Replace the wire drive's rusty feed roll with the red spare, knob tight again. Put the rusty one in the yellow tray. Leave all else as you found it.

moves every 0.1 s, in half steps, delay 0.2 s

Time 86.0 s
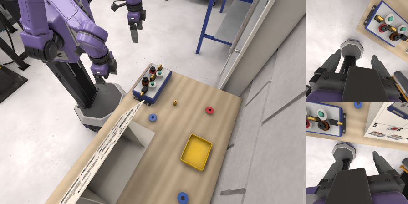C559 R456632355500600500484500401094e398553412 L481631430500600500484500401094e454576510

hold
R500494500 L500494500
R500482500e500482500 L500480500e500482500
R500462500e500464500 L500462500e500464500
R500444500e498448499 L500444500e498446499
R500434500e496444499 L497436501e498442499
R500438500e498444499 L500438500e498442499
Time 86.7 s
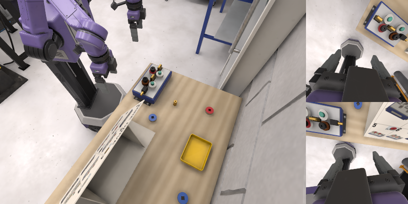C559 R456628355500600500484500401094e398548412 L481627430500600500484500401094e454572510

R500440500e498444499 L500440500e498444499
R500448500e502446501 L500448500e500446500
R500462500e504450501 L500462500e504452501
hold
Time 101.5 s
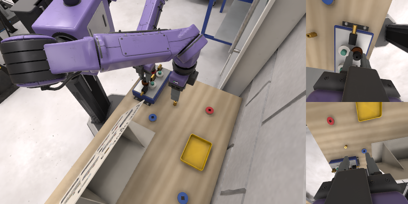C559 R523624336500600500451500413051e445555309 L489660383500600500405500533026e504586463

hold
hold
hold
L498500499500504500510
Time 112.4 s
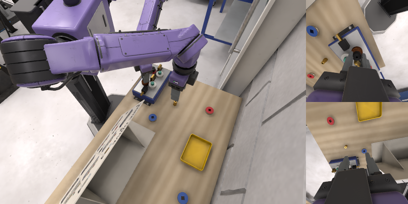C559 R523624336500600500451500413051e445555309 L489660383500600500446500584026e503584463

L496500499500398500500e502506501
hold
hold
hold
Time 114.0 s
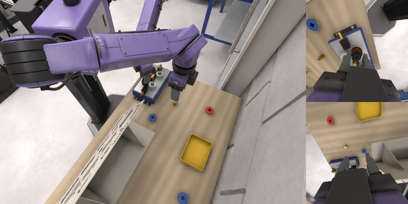C559 R523624336500600500451500413051e445555309 L489660383500600500472500596036e503582462

L500500500500648500500
L500500500500648500500
L500500500500648500500
L500500500500648500500
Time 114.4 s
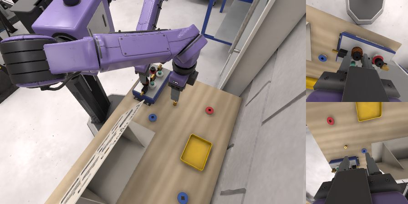C559 R523624336500600500451500413051e445555309 L489660382500600500552500585036e502581462

L500498500500648500500
L500498500500648500500
L499500502501648503500
L499500502501648503500
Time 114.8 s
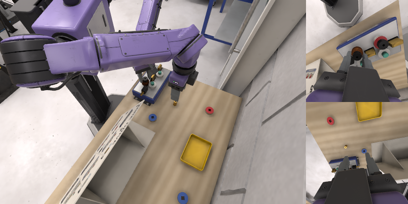C559 R523624336500600500451500413051e445555309 L489660382500600500598500519036e501579462

L500500500499648502500
L500500500500648500500
L500500500500648500500e495488496
L500500500500648500500
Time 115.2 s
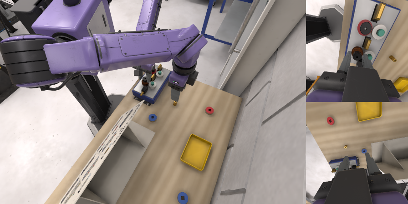C559 R523624336500600500451500413051e445555309 L489660382500600500580500440036e501579461

L500500500499648502500
L500502500499642502500
L500502500500602500500
L500502500500556500464
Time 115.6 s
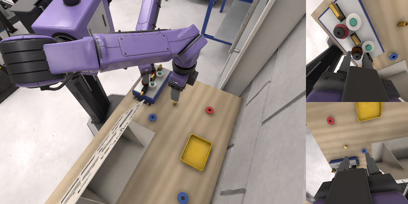C559 R523624336500600500451500413051e445555309 L489660382500600500510500400036e500577461

L500500500500518500500
L500500500500492500500
L500500500500448500500
L500500500500404500500
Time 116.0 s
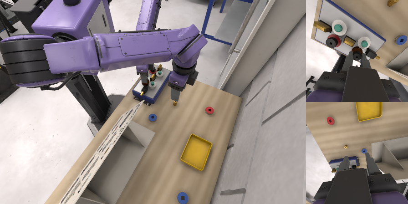C559 R523624336500600500451500413051e445555309 L489660383500600500487500401026e500577461

L500498500500370500500
L500498500500356500500
L500498500500352500500e500500500
L500498500501352498500
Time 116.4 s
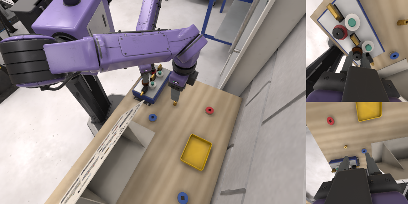C559 R523624336500600500451500413051e445555309 L489660382500600500546500411026e501578461

L499496502501352498500
L499496502501352498500
L497496501500352500500
L497494501500352500500
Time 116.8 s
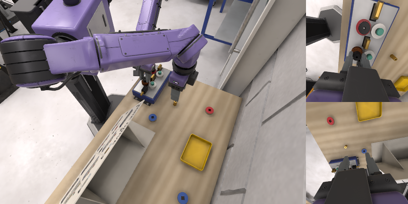C559 R523624336500600500451500413051e445555309 L489660382500600500597500474026e501578461

L497494501500352500500
L497494501501352498500
L497494501501352498500
L497494501501352498500
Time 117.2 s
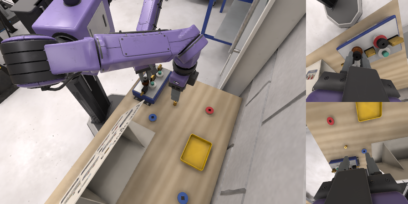C559 R523624336500600500451500413051e445555309 L489660382500600500584500554026e502580462

L497494501501352498500e500502500
L497494501500352500500
L497494501502352501500
L497494501502352501500
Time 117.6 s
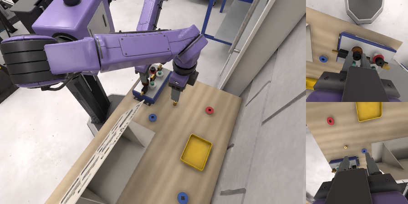C559 R523624336500600500451500413051e445555309 L489660383500600500517500599026e502581462

L496494501500352500500
L496494499500352500500
L496494499500352500500
L496494499500358500500
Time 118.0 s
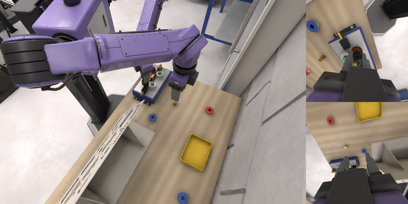C559 R523624336500600500451500413051e445555309 L489660383500600500438500579026e503583463

L498494499500398500500
L498496499500442500500
hold
hold
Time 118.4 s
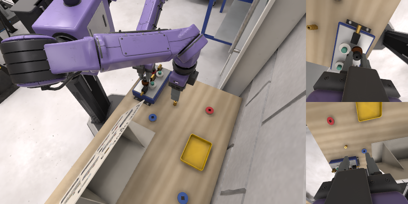C559 R523624336500600500451500413051e445555309 L489659383500600500404500526026e503585463

hold
hold
L498478499e496482501
R497500501 L502460505
R489508513 L524452529
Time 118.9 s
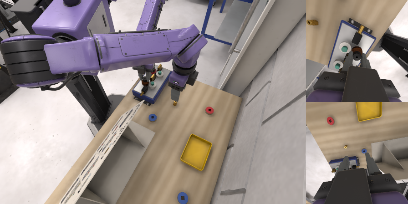C559 R523624336500600500451500413051e445555309 L489659383500600500403500524026e503585463

R478516528 L545460560
R464528549 L569474589
R452538568e490494499 L581482604
R441548581e493492502 L585486609
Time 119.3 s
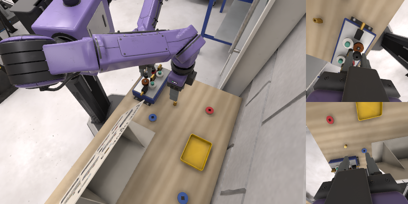C559 R521625338500600500451500413051e444554309 L493653388500600500403500524026e504580472

R431554591e497490508 L587486610
R426558593e503486516 L585488609
R425560595e509484524 L586488607
R427560598e517482531 L580490601
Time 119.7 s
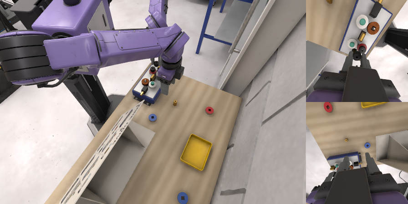C559 R512633351500600500451500413051e443553310 L507650405500600500403500524026e503579489

R427560598e523480539 L571490590
R425560595e531480546 L556492572
R427560591e536480555 L541494552
R434560581e540484558 L528494535
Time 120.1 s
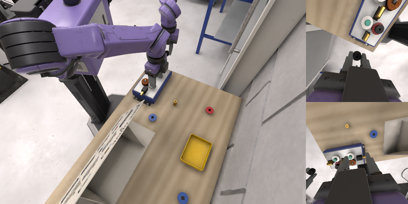C559 R500643367500600499451499413051e447549316 L520649421500600500403500524026e499579502

R446556571e540490556 L518496523
R464550551 L511498512
R476542532 L504500506
R489532515
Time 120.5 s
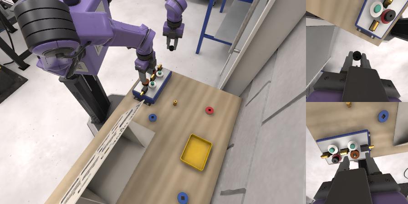C559 R490653380500600499451499413051e453547326 L525648427500600500403500524026e498579505

R496522505
R499512502
R500506500
hold
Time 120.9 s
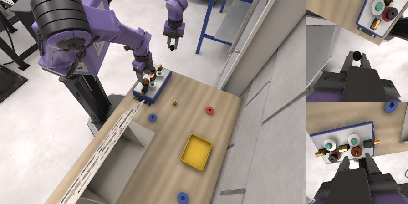C559 R488658383500600500451500413051e456548329 L525648427500600500403500524026e498579505

hold
R500500500
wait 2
R500516500
R500530500501500498500
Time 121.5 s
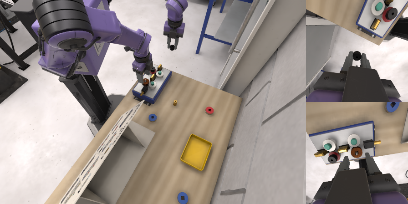C559 R488658383500600500451500413051e457548329 L525648427500600500403500524026e498579505

R500540500e525512515
R500536500
R500528500
R500520500
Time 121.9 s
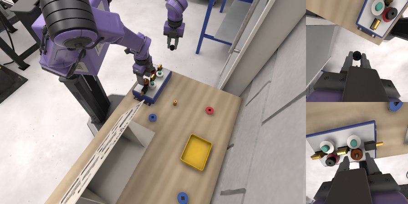C559 R488664383500600500451500413051e460549331 L525648427500600500403500524026e498579505

hold
hold
hold
hold
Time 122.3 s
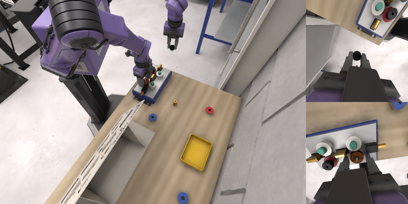C559 R488666383501600500451500413051e461550332 L525648427500600500403500524026e498579505

R500500500500500500460
R500500500500500500460
R500500500500500500461
hold
hold
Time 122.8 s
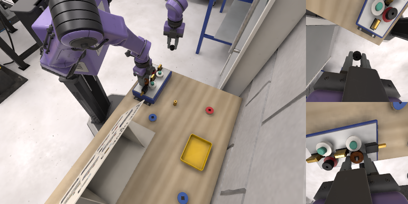C559 R488666383501600500451500413039e461550332 L525648427500600500403500524026e498579505

hold
R500478500
R501456496
R512434483500504500500e453484459
R526426460499510497500e445488445
R547438429499518497500e447498438
R564460404498524495500e455506440
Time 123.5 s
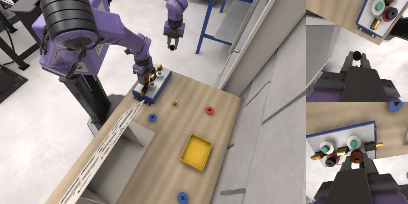C559 R489659382500600500451501413039e455548327 L525648427500600500403500524026e498579505

R575482386498530495500e466516446
R579492381496532494500e474520451
R579496379496532492500
R580498377496532492500
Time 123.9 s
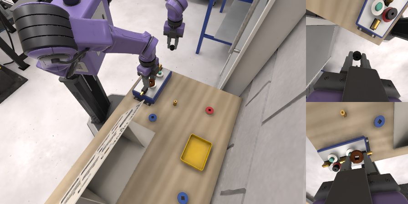C559 R499653367503600500439502421039e448550317 L525648427500600500403500524026e498579505

R580500377496530492500
R582500376496532492500e498526470
R582500378498530493500
R582500378499532491500
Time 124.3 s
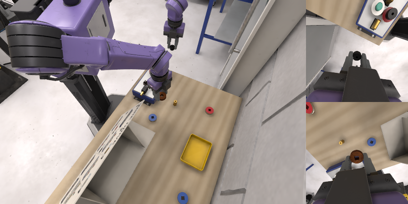C559 R511652347506600498427503432039e447553312 L525648427500600500403500524026e498579505

R580500377499530491500
R580500377499532491500e519532481
R582500378499532491500e525536483
R582502376499532491500e530540487
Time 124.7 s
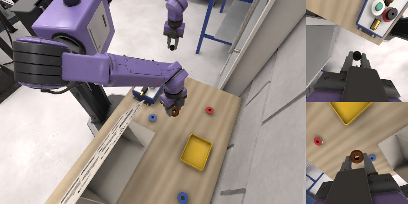C559 R524653328510599496416506446039e448558308 L525648427500600500403500524026e498579505

R580510377499530491500e537544491
R576522382499530491500e542550495
R566540400499526491500
R552556421500520494500
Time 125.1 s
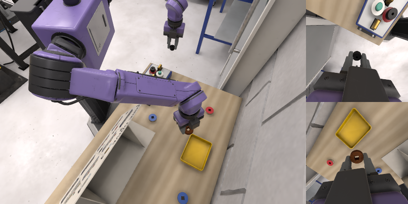C559 R537653308513599494408510461039e454566306 L525648427500600500403500524026e498579505

R534560450500512494500
R517554474499506496500
R508540490
R501528498
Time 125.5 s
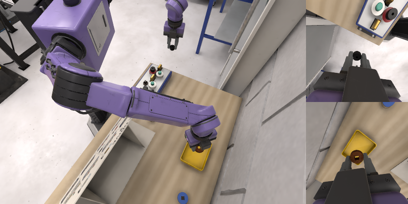C559 R545662295515599493405513472039e460573306 L526648427500600500403500524026e498579505

hold
hold
R500502500
hold
